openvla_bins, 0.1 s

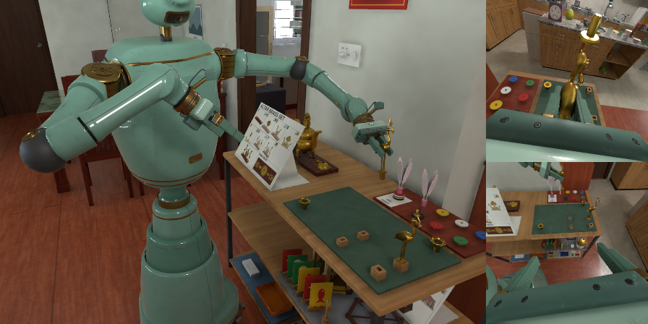R -38 -72 904, 70 54 47, 45 17 -87, 110. L 460 -32 1140, 30 74 -60, -95 14 -29, 22. Base. Camera 720, -1 -91 -41

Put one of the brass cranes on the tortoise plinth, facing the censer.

128 128 128 128 128 128 255 128 128 128 128 128 128 0 121 135 138
